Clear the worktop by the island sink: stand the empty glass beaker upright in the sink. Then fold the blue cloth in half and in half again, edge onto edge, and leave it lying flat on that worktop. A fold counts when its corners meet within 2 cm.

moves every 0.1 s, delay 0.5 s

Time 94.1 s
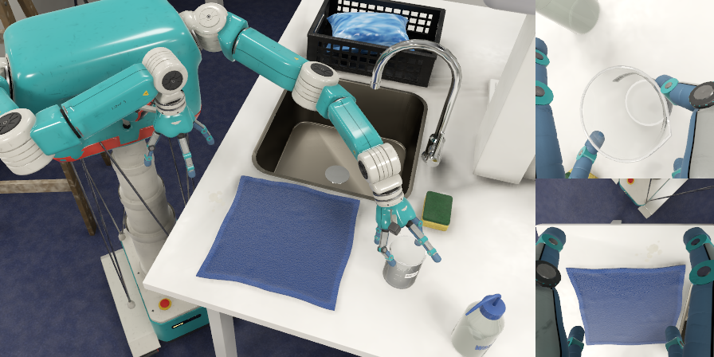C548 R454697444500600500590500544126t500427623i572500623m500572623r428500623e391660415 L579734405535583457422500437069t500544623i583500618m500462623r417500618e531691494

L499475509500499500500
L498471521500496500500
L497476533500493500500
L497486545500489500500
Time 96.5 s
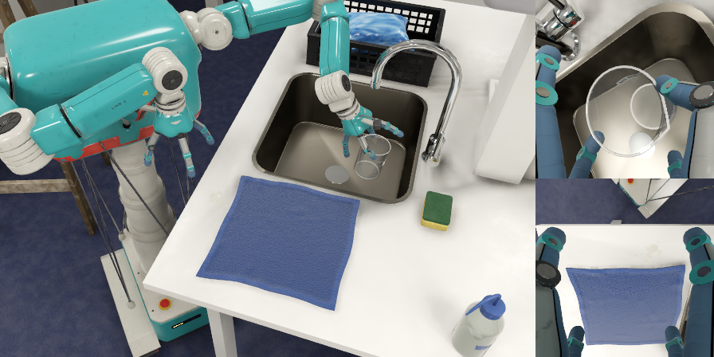C548 R454697445500600500590500544126t500427623i572500623m500572623r428500623e391660415 L572739490556583494489500401069t500544623i576500622m500461623r424500622e541673563

L499533500
L500517500
hold
L500498501
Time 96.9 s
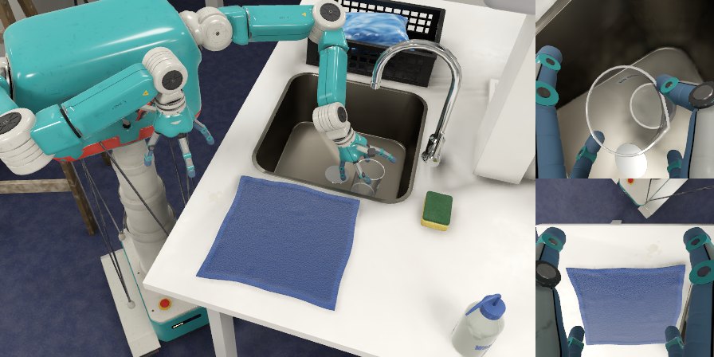C548 R454697445500600500590500544126t500427623i572500623m500572623r428500623e391660415 L572763490555583494490500401069t500544623i576500622m500462623r425500622e542690560

hold
hold
L499500500
L499503500
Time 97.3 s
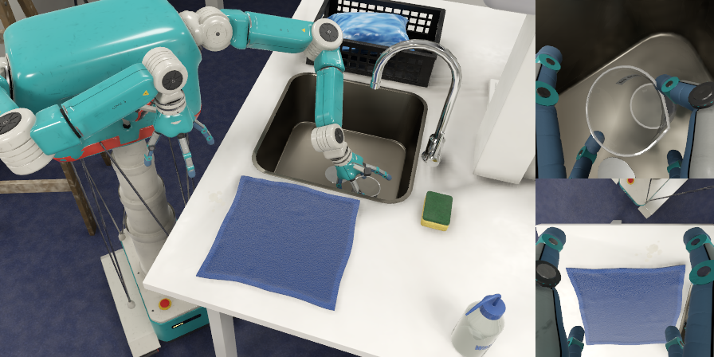C548 R454697444500600500590500544126t500427623i572500623m500572623r428500623e391660415 L572779490555583494490500401069t500544623i575500622m500462623r425500622e540701557

L500504500
L500504501
L499504501
L500498501
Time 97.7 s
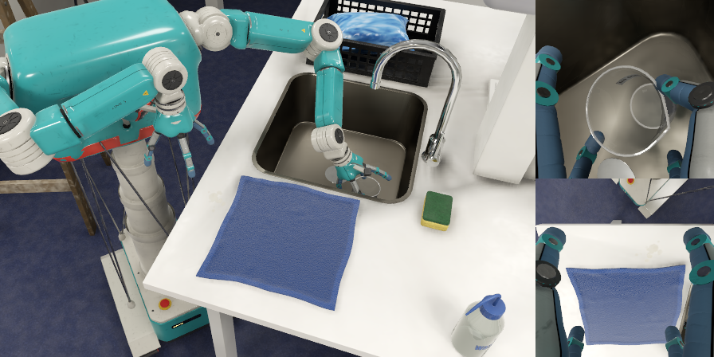C548 R454697444500600500590500544126t500427623i572500623m500572623r428500623e391660415 L572779490555583494489500401069t500544623i575500622m500462623r425500622e540701557

L499498501
hold
hold
hold
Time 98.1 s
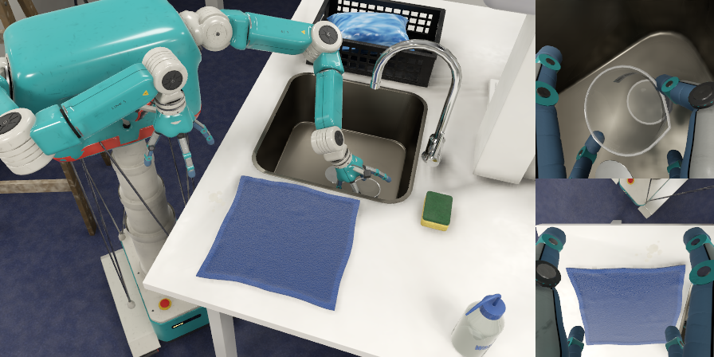C548 R454697445500600500590500544126t500427623i572500623m500572623r428500623e391660415 L572780490556583494489500401069t500544623i575500622m500462623r425500622e540702557

hold
Lt500478495m500530490
Lt500489498m500515497
Lt500501500m500500501
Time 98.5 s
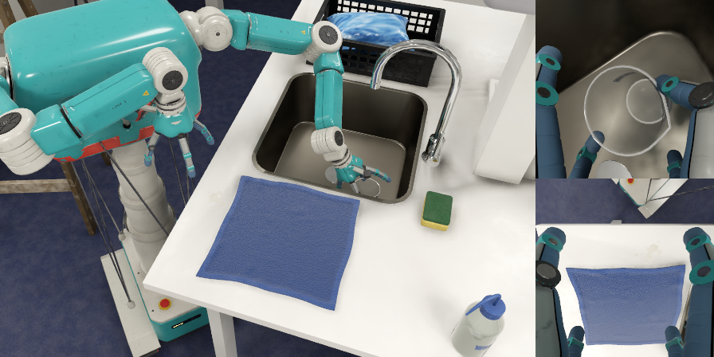C548 R454697444500600500590500544126t500427623i572500623m500572623r428500623e391660415 L572780490556583494489500401069t500544623i575500622m500462623r425500622e540702557

Lt500502500m500498500
Lt500502500m500497500
Lt500503500m500496500
Lt500509500i507500497m500488500r493500497
Lt500513500i512500494m500485500r488500494
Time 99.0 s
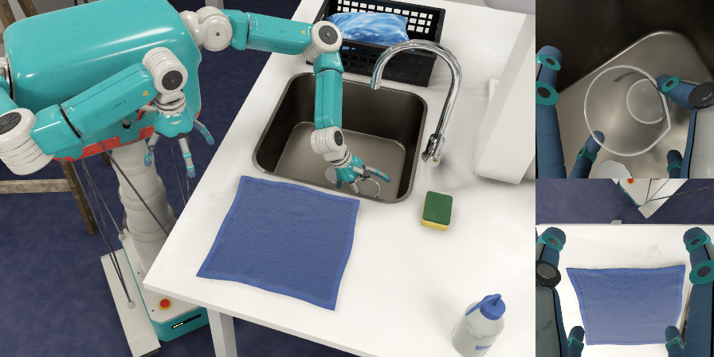C548 R454697445500600500590500544126t500427623i572500623m500572623r428500623e391660415 L572780490556583494489500401070t500545623i575500622m500461623r425500622e540702557

Lt500508500i513500493r487500493
Lt500503500i509500494r491500494
hold
Li508500493r492500493
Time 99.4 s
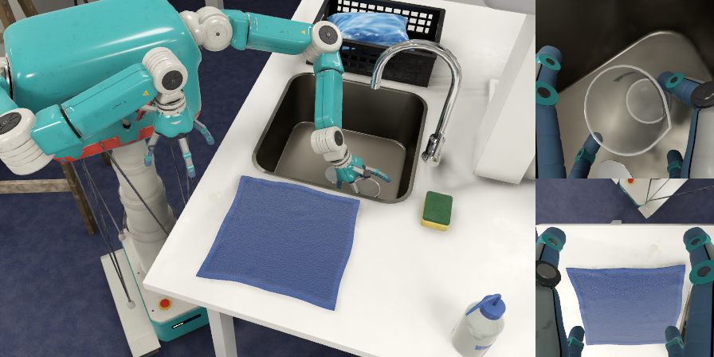C548 R454697445500600500590500544126t500427623i572500623m500572623r428500623e391660415 L572780490555583494489500401080t500549623i577500622m500456623r423500622e540702557

Li508500493r492500493
hold
Li506500495r494500495
Li506500495r494500495
Li503500497r497500497
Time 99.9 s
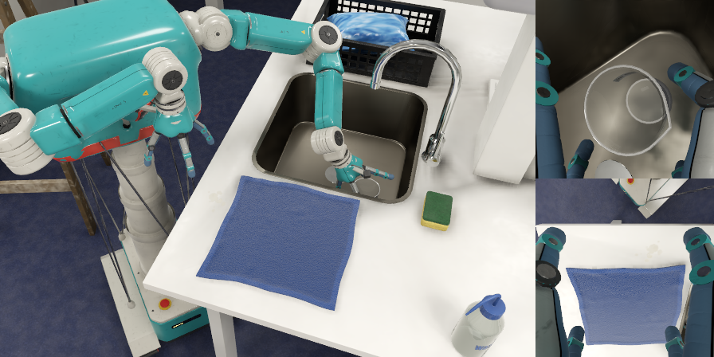C548 R454697445500600500590500544126t500427623i572500623m500572623r428500623e391660415 L572780490555583494489500401100t500557623i588500615m500444623r412500615e540702557

Li502500498r498500498
L500500500
hold
hold
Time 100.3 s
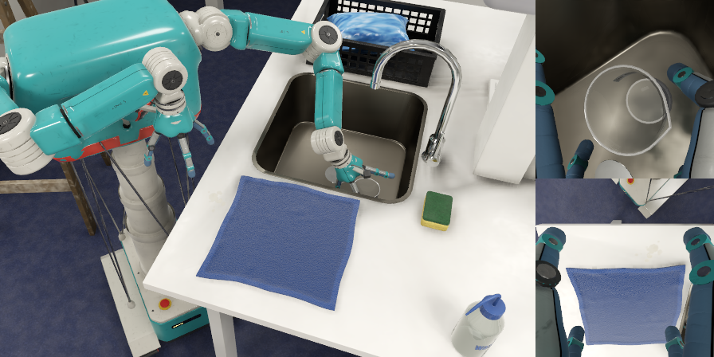C548 R454697445500600500590500544126t500427623i572500623m500572623r428500623e391660415 L572780490555583494489500401100t500557623i593500611m500444623r407500611e540702557

R497498499 L499496501t500499500m500501500
R487497493500497500500e487493492 L497487501t500491500m500509500
R474496486500493500500e473490484 L494477502t500488500m500512500
R463495480500491500500e463493479 L491469501m500512500
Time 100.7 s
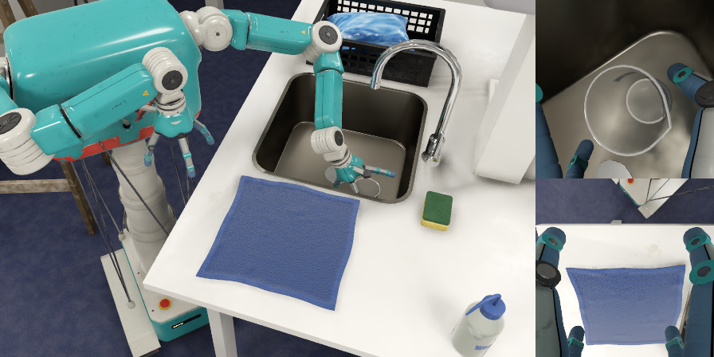C548 R454697445500600500590500544126t500427623i572500623m500572623r428500623e391660415 L572781490555583494490500401100t500557623i596500609m500444623r404500609e540702557

R457495476500490500500e455492478 L491464502t500493500m500512500
R455494475500489500500e451492480 L493459501m500512500
R454494475500488500500e452497483 L496455501t500496500m500512500
R454494475500488500500 L498451502t500494500m500512500
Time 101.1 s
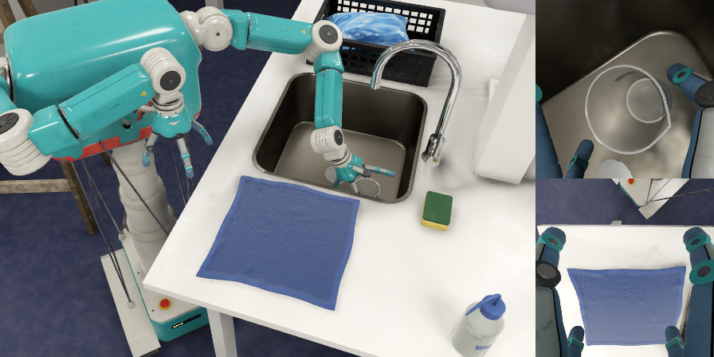C548 R451697442500600500588500547126t500427623i572500623m500572623r428500623e385658411 L571778490555583494490500401092t500553624i596500609m500448623r404500609e541699558

R454494474500489501500e449498490 L499448501500501500500t500488500m500512500
R454495474500489501500e447494495 L498449496501504502500t500488500m500505500
R454494475500489500500e447495499 L496454491503507504500t500487500m500505500
R455494475500489500500 L495467485504511506500t500496499m500506499
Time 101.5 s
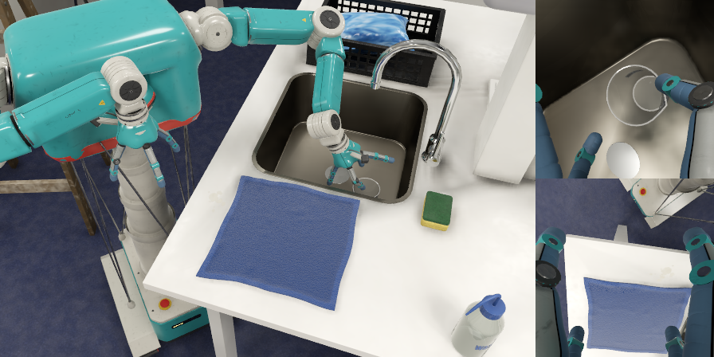C548 R435695433500600500581500558126t500427623i572500623m500572623r428500623e370655404 L568764491556583494489500401071t500544624i596500609m500460623r404500609e542691560

R456494475500488500500 L494482482505514508500t500492497i497500503m500517495r503500503
R456494475500488501500 L494493480506515508500t500497499i501500500m500503499r499500500
R456494475500489501500 L494499480506515508500t500490497i497500502m500510496r503500502
R461495478500491500500 L493504480505515508500t500500501i501500499m500493502r499500499
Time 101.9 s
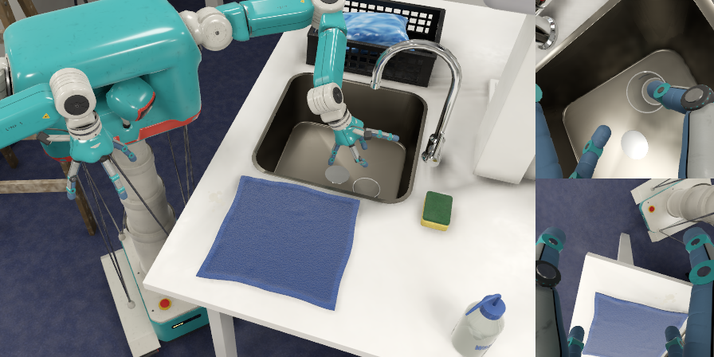C548 R412693421500600500568500573126t500427623i572500623m500572623r428500623e342654400 L567740489554584493486501401046t500532624i596500609m500472623r404500609e542674562

R470496483500493500500 L493506480505515508500i502500498r498500498
R483497491500495501500 L494507480506515508500i502500498r498500498
L495508479506515509500i503500497r497500497
L495509479505515508500i503500497r497500497
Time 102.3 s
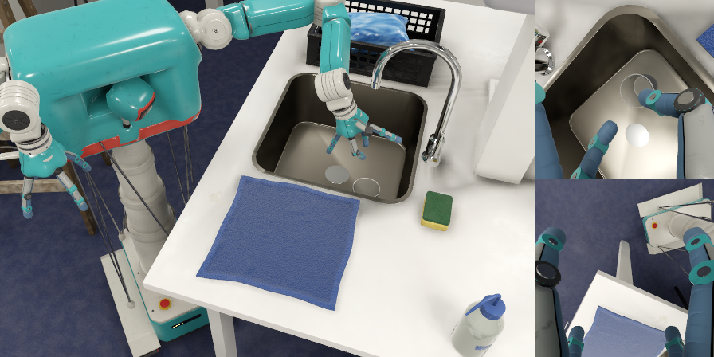C548 R393691409500600500555500584126t500427623i572500623m500572623r428500623e321656402 L565734481542590490466506406029t500525622i596500609m500482621r404500609e543676557

L494508480505515508500i502500498r498500498
L493507480505515508500
L493507479505515508500
L493508480506515508500i502500498r498500498
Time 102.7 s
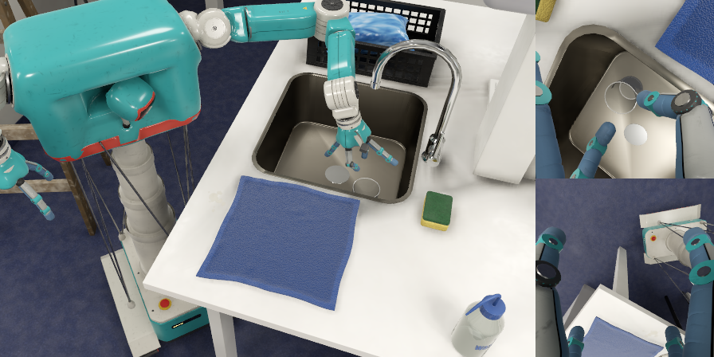C548 R382690403500600500546500589126t500427623i572500623m500572623r428500623e313657405 L562737472528595490445508417034t500525623i594500611m500477623r407500611e545683548

L493508481505515508500i502500498r498500498
L494506483504513507500
L495505487504510505500i505500496r498500498
L497502492502506503500
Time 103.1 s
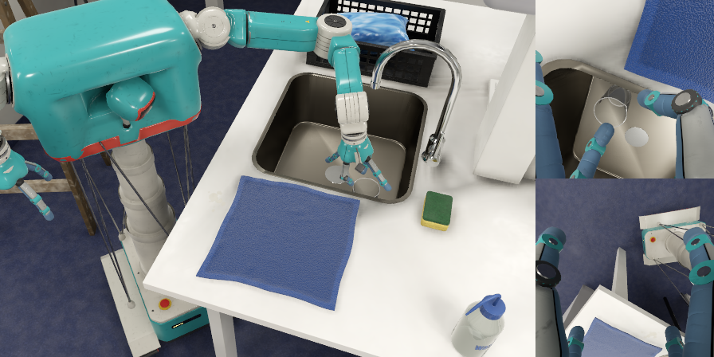C548 R382690403500600500547500588126t500427623i572500623m500572623r428500623e314657405 L559741463514599493427505432036t500525623i593500612m500476623r408500612e545689537

hold
hold
hold
hold
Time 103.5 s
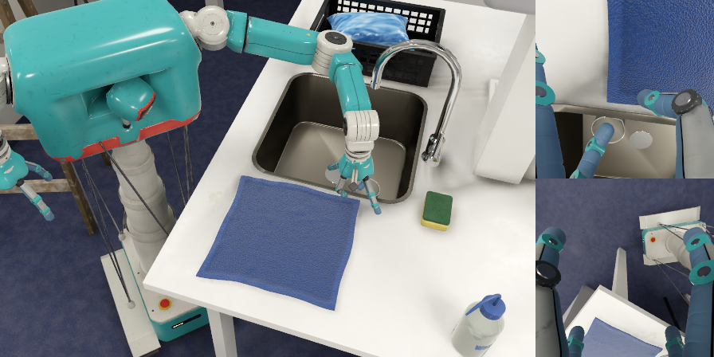C548 R382690403500600500547500588126t500427623i572500623m500572623r428500623e314657405 L556745456502600498415501447036t500525623i591500613m500476623r409500613e544692528

L500499501
R499497501
hold
hold
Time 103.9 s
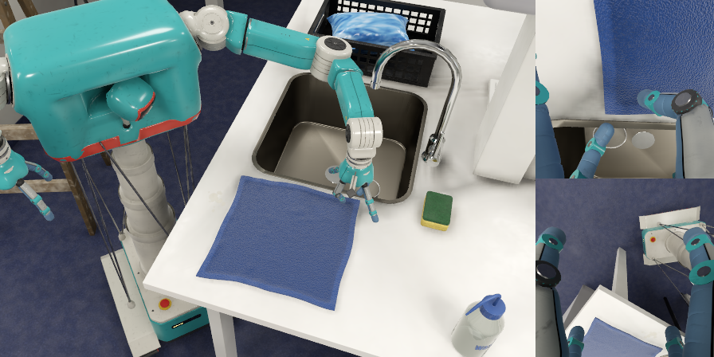C548 R382690403500600500547500588126t500427623i572500623m500572623r428500623e314657405 L556746454499600500413500451036t500525623i595500609m500476623r410500614e543693525

hold
L500502501
L499507501500501500500
L499512501500502500500
L499513500
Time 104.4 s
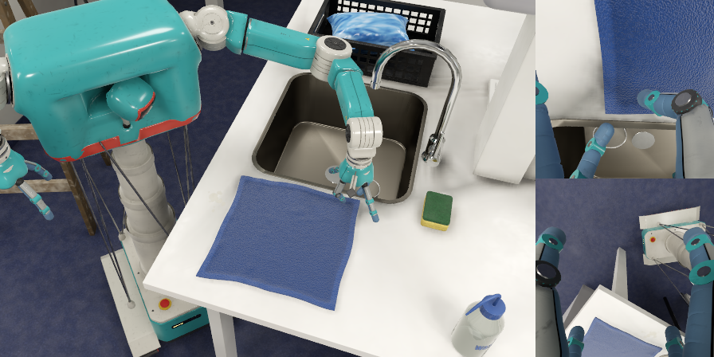C548 R382690403500600500547500588126t500427623i572500623m500572623r428500623e314657405 L556746454500600500413500451036t500525623i596500609m500476623r410500614e543693525

L499510500500501500500
L499506501
L500503501
L500502501
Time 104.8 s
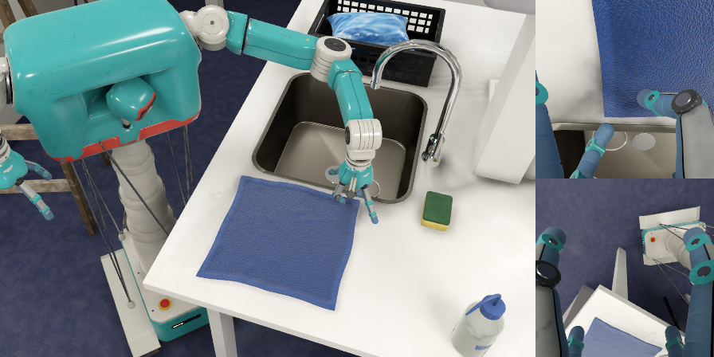C548 R382690403500600500547500588126t500427623i572500623m500572623r428500623e314657405 L556749454499600500412500453036t500525623i596500609m500476623r410500614e543694525

L500503501
L500503501
R500499501 L500503501m500499501
Lt500500501
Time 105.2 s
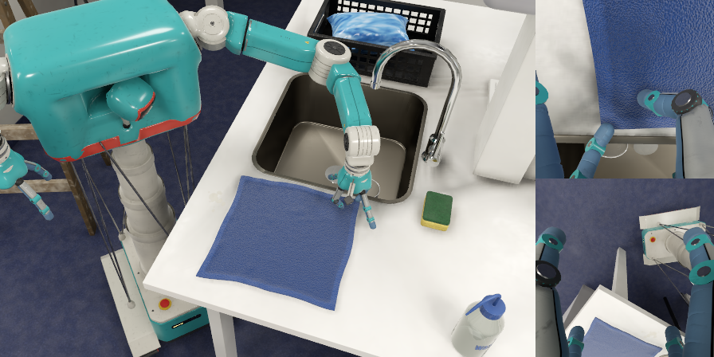C548 R382690403500600500547500588126t500427623i572500623m500572623r428500623e314657405 L555753454499600500412500453036t500525623i596500609m500476623r410500614e542696525

L500503501
Lt500498500m500503500r494500495
Lt500494498i498500502m500509497r496500497
Lt500495498i496500504m500507498r499500499
Lt500497499i495500504m500503499r502500501
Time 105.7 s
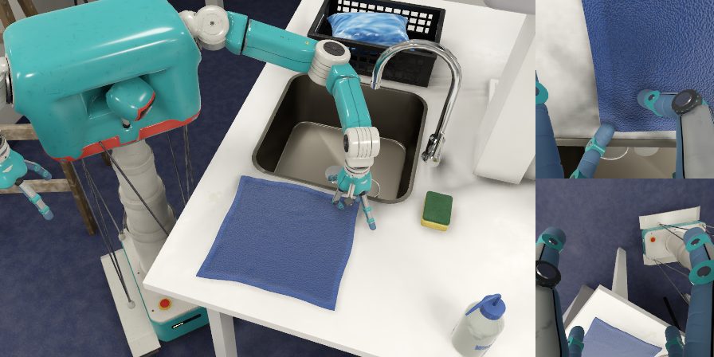C548 R382690403500600500547500588126t500427623i572500623m500572623r428500623e314657405 L555753454500600500412500453035t500525623i596500609m500476623r410500614e542696525

L500502501t500496499m500505499
L500502501t500490496i497500502m500514494r504500503
L500503501t500484492i495500504m500522487r506500504
Lt500485493i494500504m500520488
Lm500513493r506500504
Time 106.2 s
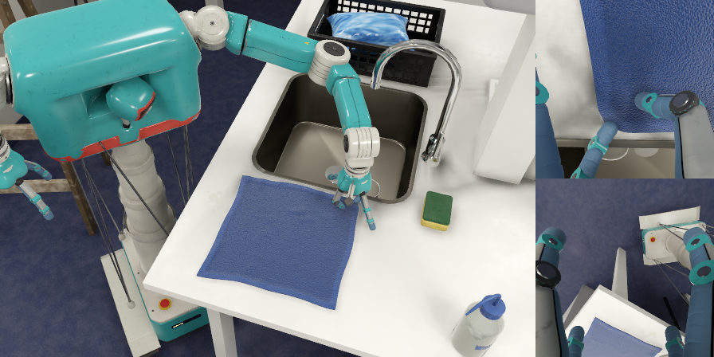C548 R382690403500600500547500588126t500427623i572500623m500572623r428500623e314657405 L555754454499600500412499453024t500520621i593500611m500483621r408500612e542696525

L500500501i496500503r506500503
L500502501t500491496i495500503r506500503
Lt500490495m500513492r506500503
Lt500489495i499500501m500514491r505500503
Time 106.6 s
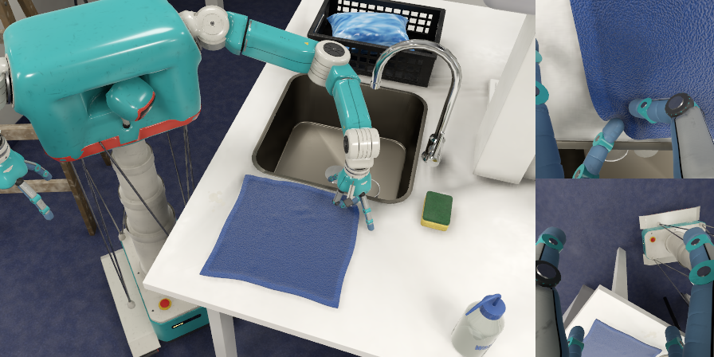C548 R382690403500600500547500588126t500427623i572500623m500572623r428500623e314657405 L555755454499600500412499453005t500512618i590500614m500493616r411500615e542697524

Lt500489495i499500501m500516490r504500502
Lt500489495m500516490
Lt500489495i501500499m500517489
Lt500488494i503500498m500518488r503500501
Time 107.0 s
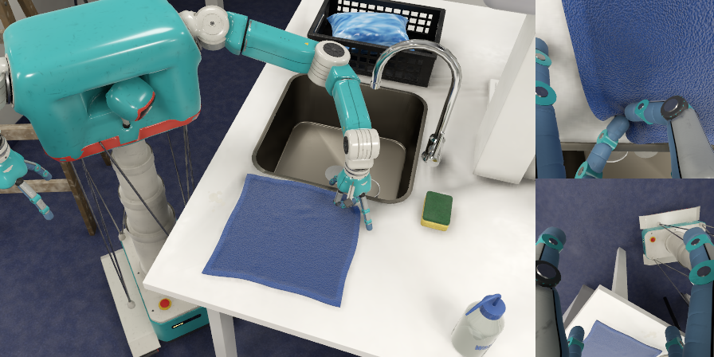C548 R382690403500600500547500588126t500427623i572500623m500572623r428500623e314657405 L555755454499600500412499453000t500509618i583500619m500496616r420500619e542697524

Li503500498
Lt500488493m500519487
L500496501t500488492
L498490502m500519486
L496484503t500488493
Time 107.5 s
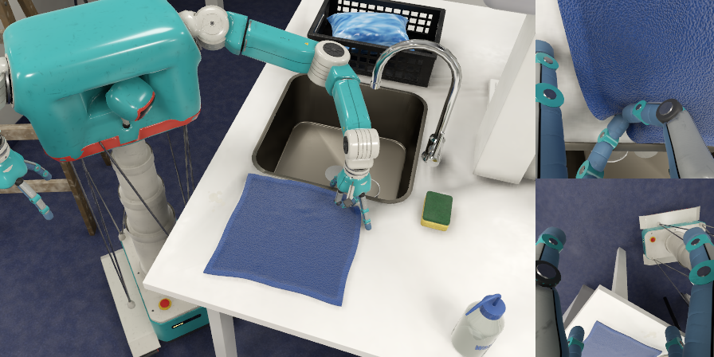C548 R382690403500600500547500588126t500427623i572500623m500572623r428500623e314657405 L555754454499600500412499453000t500506619i581500620m500496619r423500621e542697524

L495479503
L495481502t500488492
Lt500487491m500518486
Lt500500503i514500489m500497505r479500487
L500498501
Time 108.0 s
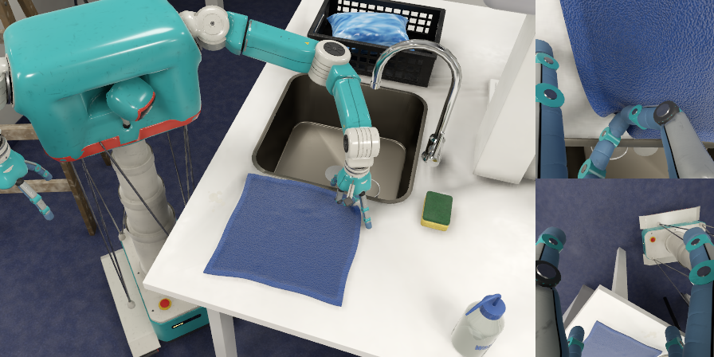C548 R383690403499600500547500588126t500427623i572500623m500572623r428500623e314657405 L555752454499600500412500453000t500505619i583500619m500498618r425500621e543695525

Lm500499503
Lt500507500m500492500
Lt500515500i503500497m500484500
Lt500517500i503500497m500481500
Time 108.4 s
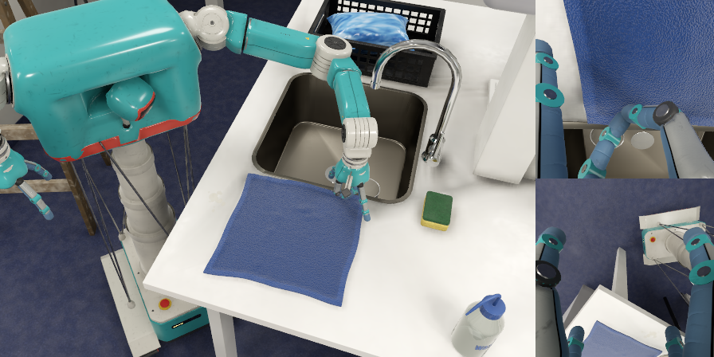C548 R382690403500600500547500588126t500427623i572500623m500572623r428500623e314657405 L553747455500600500412500453000t500506620i583500619m500498619r424500621e543693526

Li503500497
Li502500498
hold
hold
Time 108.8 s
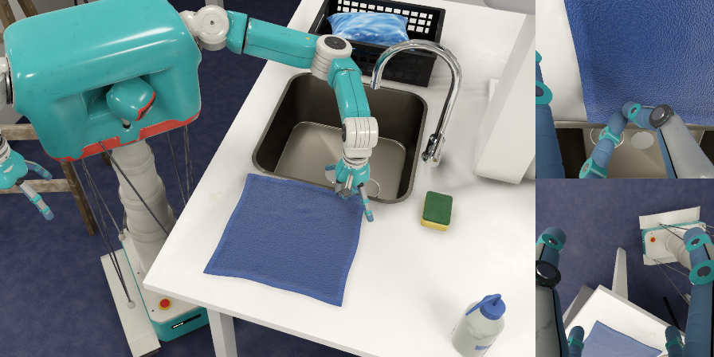C548 R382690403500600500547500588126t500427623i572500623m500572623r428500623e314657405 L554746455499600500412500453003t500509623i594500611m500493623r404500609e543693526

Li502500498
Li502500498
Li502500498
Li502500498
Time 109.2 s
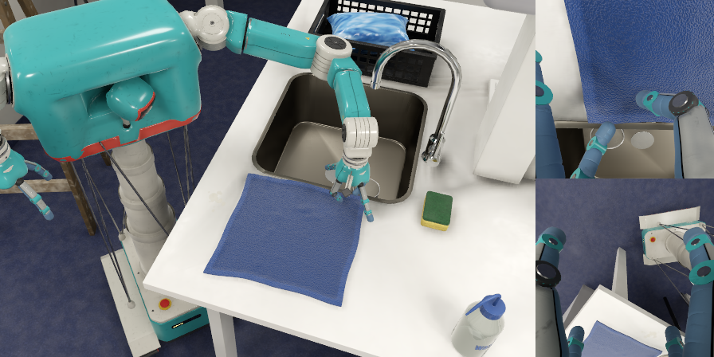C548 R382690403500600500547500588126t500427623i572500623m500572623r428500623e314657405 L554746455499600500412500453035t500524623i593500612m500476623r404500609e543693526

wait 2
L501500501
L506504503
L511509505
L514511505
L512511505
L507512504
L503512502
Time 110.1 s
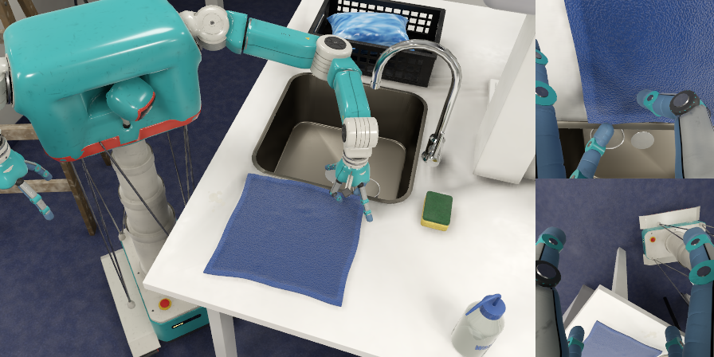C548 R382690403500600500547500588126t500427623i572500623m500572623r428500623e314657405 L554747455499600500412500453036t500524623i590500614m500475623r404500609e543693526

L501508500
L500507501
L500505501t500501500
L500504501m500498501
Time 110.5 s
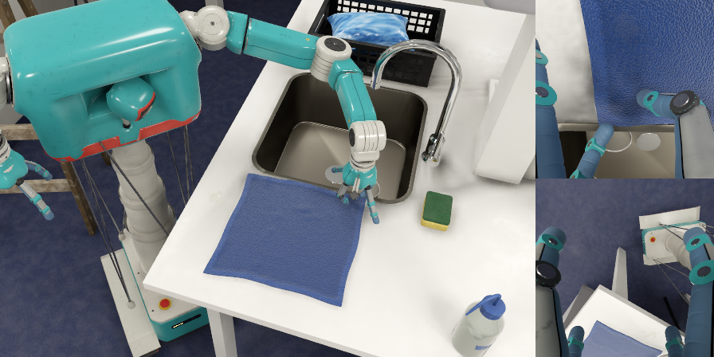C548 R382690403500600500547500588126t500427623i572500623m500572623r428500623e314657405 L559751456499600500412500453036t500524623i590500614m500475623r404500609e543694526

hold
L500503501m500498502
Lt500501501
Lt500498500i506500495m500502500
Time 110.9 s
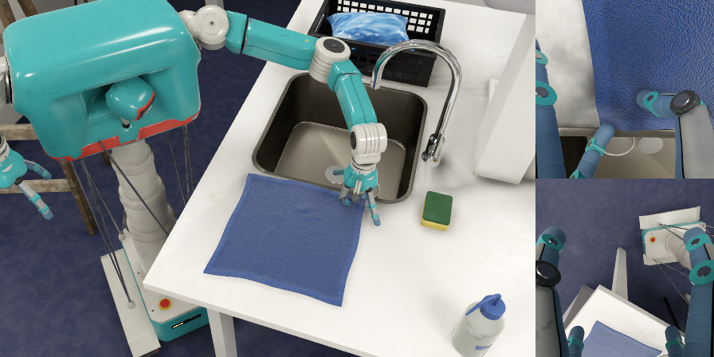C548 R382690404500600500547500588126t500427623i572500623m500572623r428500623e314657405 L560753457500600500412499453034t500524623i590500614m500476622r404500609e543695526

Lt500494498i503500497m500508497r503500503
Li500500499m500507498r505500504
Lt500497499i497500502m500503499
Lt500500501i495500504m500499501r504500503
Li497500502r504500503
Lt500495499i497500502m500506498r504500503
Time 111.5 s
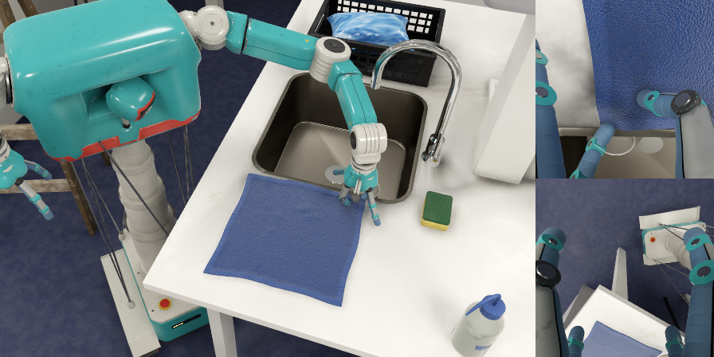C548 R382690404500600500547500588126t500427623i572500623m500572623r428500623e314657405 L560753457500600500412500453034t500524623i591500613m500477622r404500609e543695526

Lt500488495i497500502m500516492r505500503
Lt500484491i495500503m500522487r505500504
Lt500487493i494500503m500518490r506500504
Lt500491496i494500503m500512494r506500503
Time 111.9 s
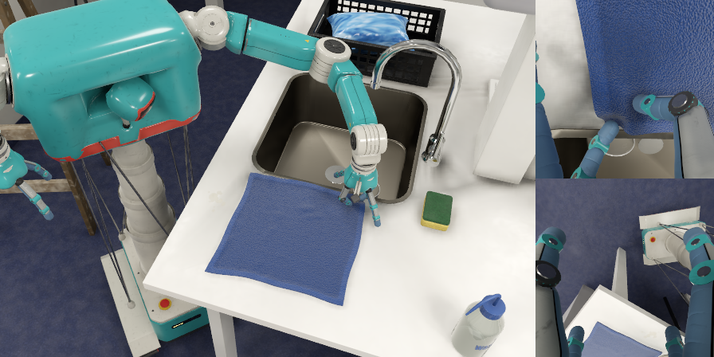C548 R382690403500600500547500588126t500427623i572500623m500572623r428500623e314657405 L560754457499600500412499453023t500519621i590500614m500483620r409500613e543695526

Li494500503r503500501
Lt500490495m500513493r503500501
L500499501500499500500t500489495i497500502m500514493r505500502
Lt500490496i497500502m500511495
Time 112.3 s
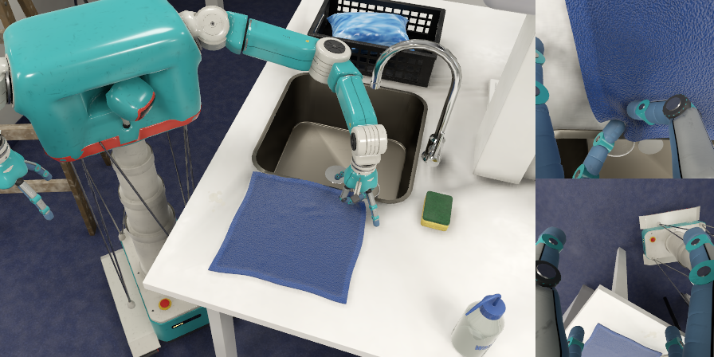C548 R382690403500600500547500588126t500427623i572500623m500572623r428500623e314657405 L560755457499600500412499453002t500510617i585500617m500494615r414500616e543696526

Lt500493498i497500502m500506498r505500502
Lt500496499i497500502m500503500
Lt500492496i499500501m500509496r501500501
L500500501t500490495m500512494
